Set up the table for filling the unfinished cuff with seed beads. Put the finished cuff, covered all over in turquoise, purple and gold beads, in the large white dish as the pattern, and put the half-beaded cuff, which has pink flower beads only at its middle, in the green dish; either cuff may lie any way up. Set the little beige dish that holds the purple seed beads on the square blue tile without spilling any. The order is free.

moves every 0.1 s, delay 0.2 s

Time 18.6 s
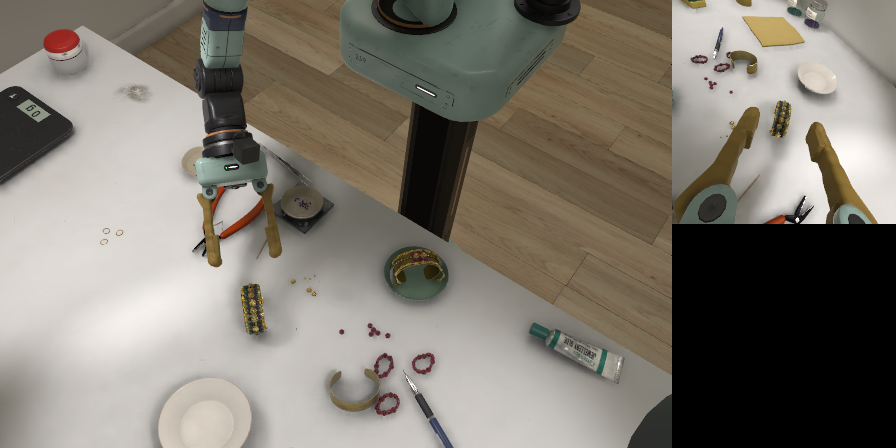C553 R472671365516558420402500480060e479589420

R501526487
R501527486500500500500
R501523489
R501516492500500500500
R500508496
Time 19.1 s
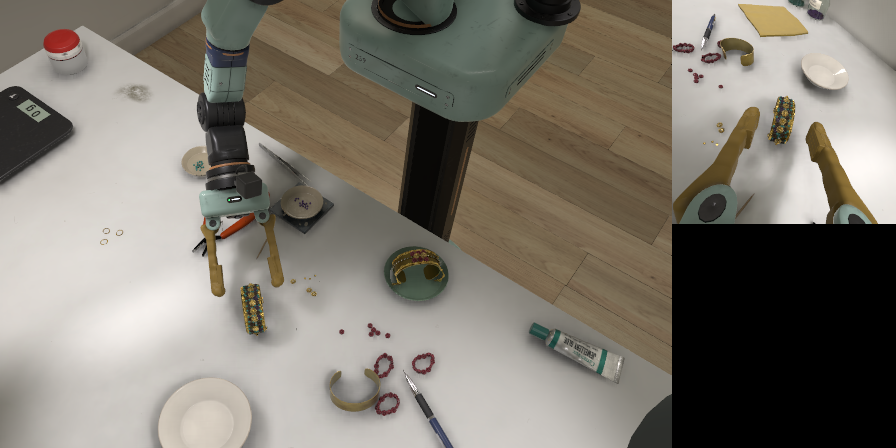C553 R472683358516557420402500480060e479601415

hold
hold
R500500500500500500460
R500500500500500500460
R500500500500500500460
R499500500500500500460
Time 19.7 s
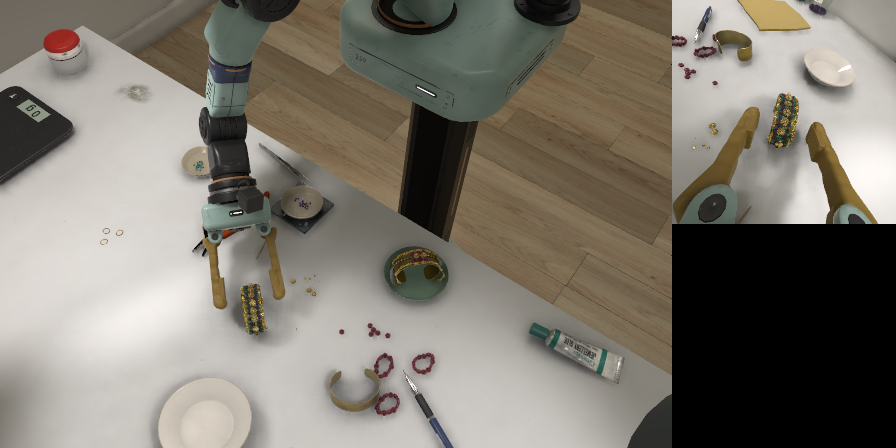C553 R473685357516557420402500480060e480604415

R500500500500500500464
R500500500
hold
hold
hold
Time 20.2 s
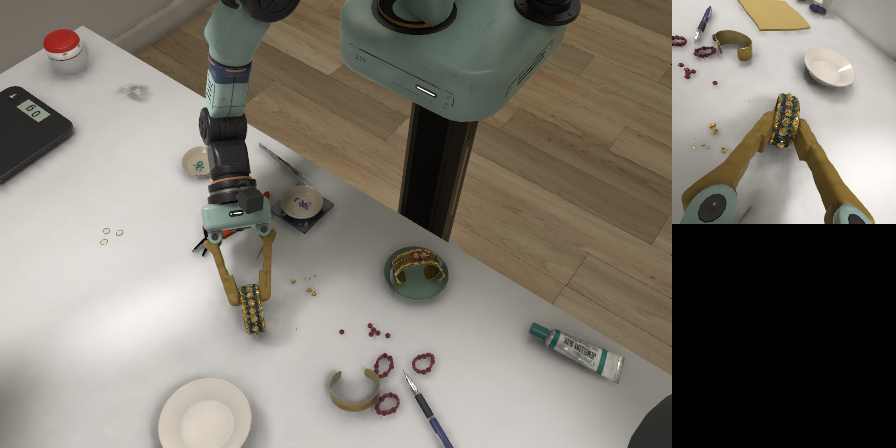C553 R472685357516557420402500480018e480604415

hold
R500491500
R499481498500501500500
R498476488500504500500
R495476475500508500500
R492482462500512500500
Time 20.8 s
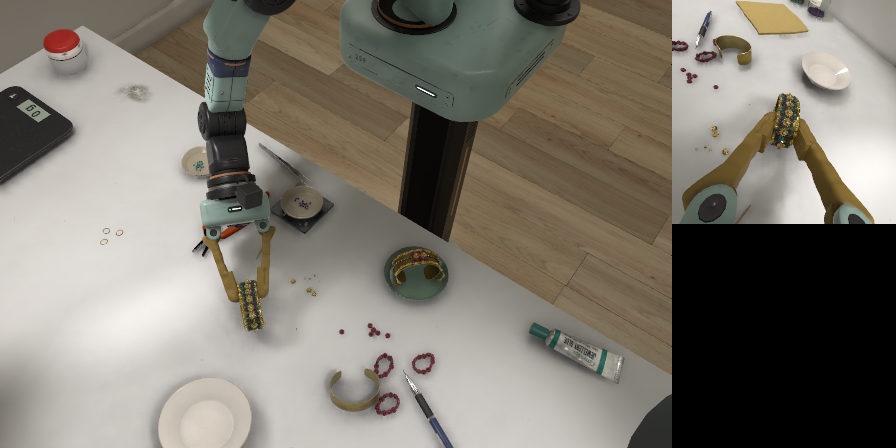C553 R472680357515558420402500482017e481598414

R490490455499515500500
R488496452499518500500
R487499453499518500500
R489500459499517500500
R491501466499515501500
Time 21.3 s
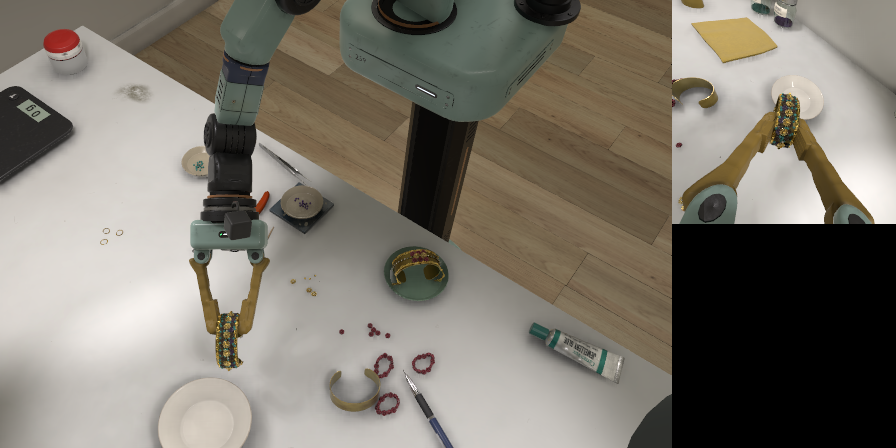C553 R467674335495558419400500506017e490597402

R493502475500511501500
R495503483500507500500
R497502492500504500500
hold
hold
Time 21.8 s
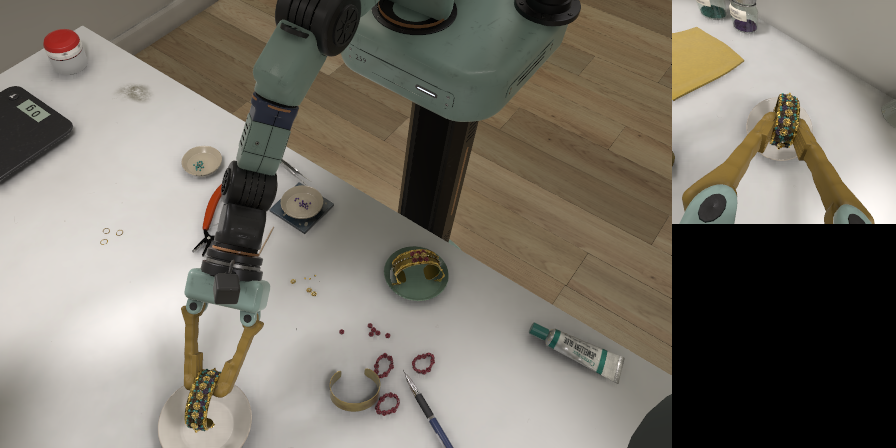C553 R464674321479558421403500525017e496604397

hold
hold
R500508500
R500515500
R500518500
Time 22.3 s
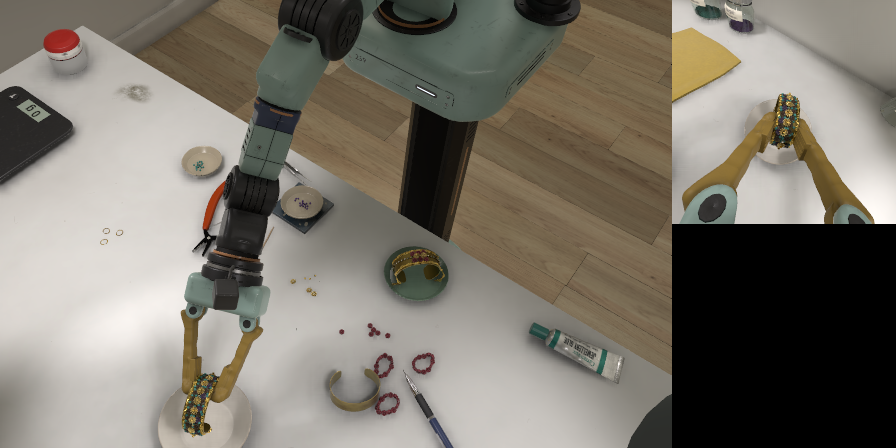C553 R464676321479558421403500526017e496605397

R499515500
R499511500
R500506501500500500533
R500503501
hold
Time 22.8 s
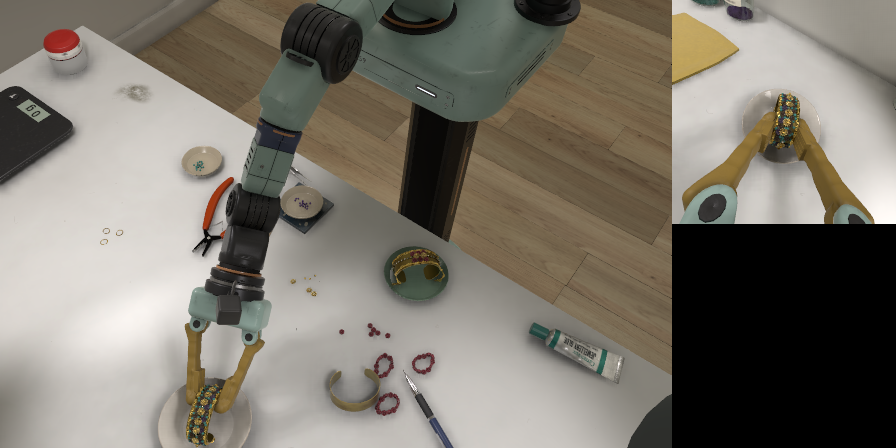C553 R464682321479557421403500526017e496612397

hold
R500499500
hold
hold
hold
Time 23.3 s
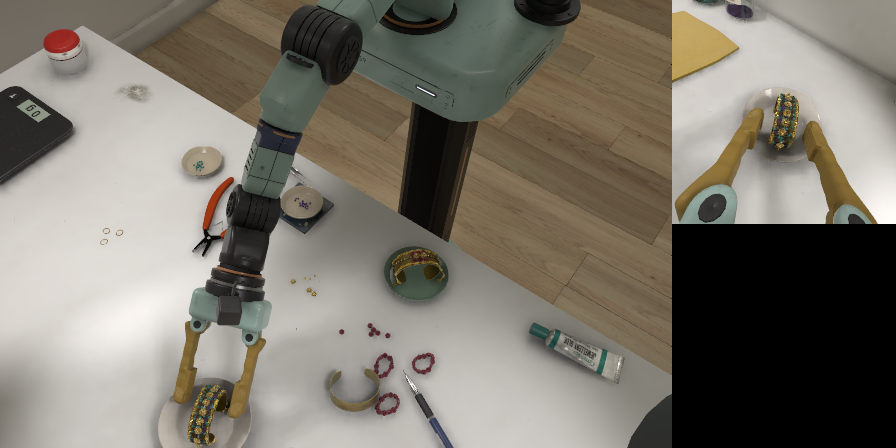C553 R464683321479558421403500526050e496612397

R500488500
R500475501
R501464502
R503460505
R505461509
R508465514
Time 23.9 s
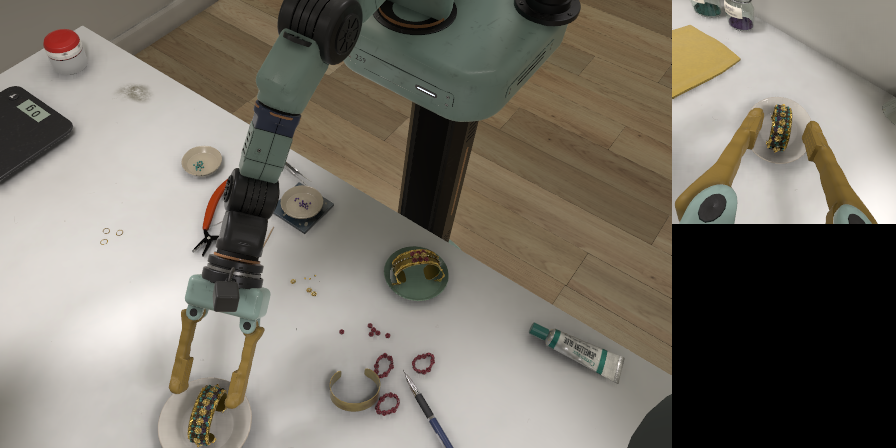C553 R464672322479557421403500526050e496598397

R509474518
R510484519
R507493512
R503498504500500500500
hold
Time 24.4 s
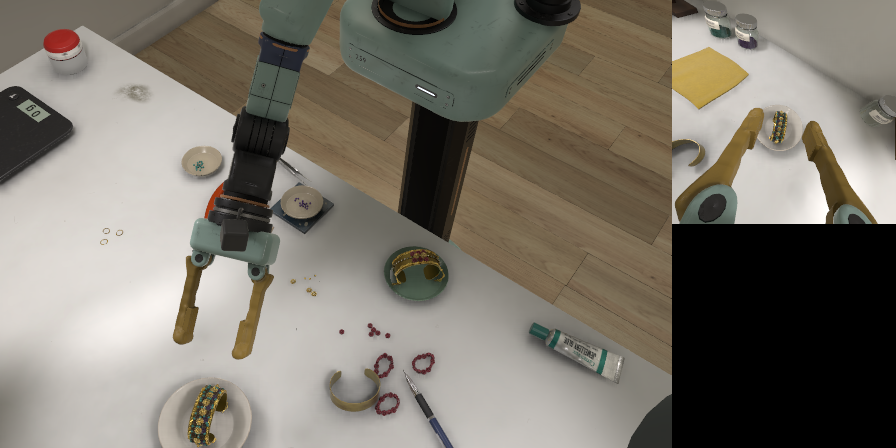C553 R468658330478557421403500526050e498583401

hold
hold
hold
hold
hold
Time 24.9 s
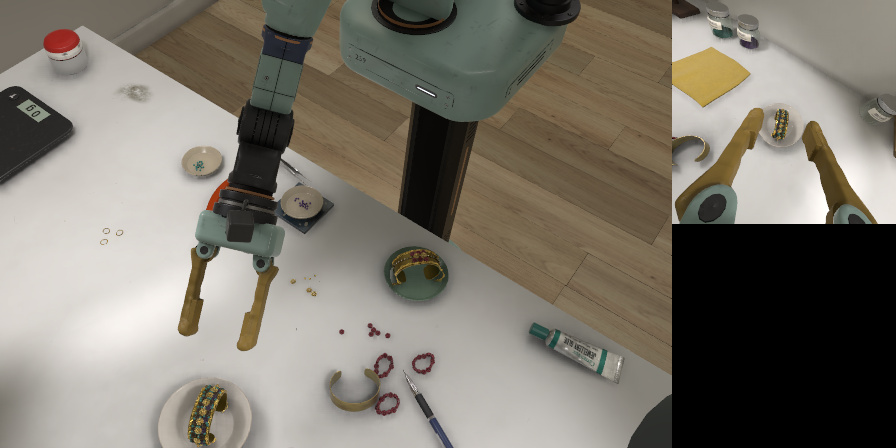C553 R468658330478557421404500526050e498583401

hold
hold
hold
hold
hold
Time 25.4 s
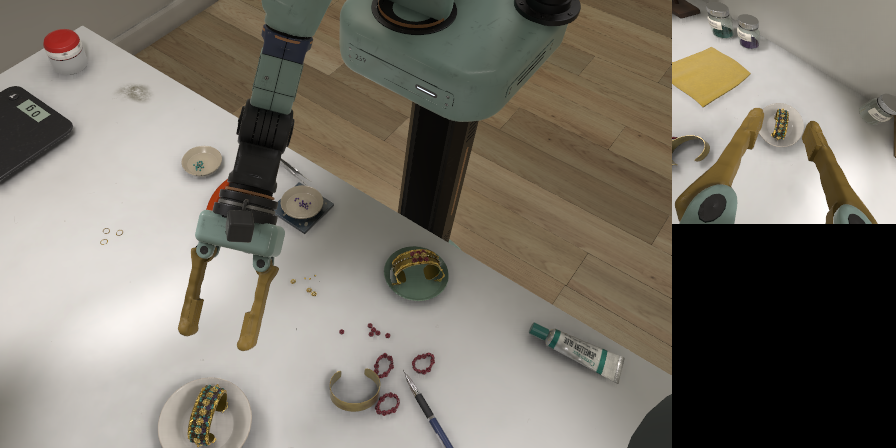C553 R468658330478557421404500526050e498583401

done
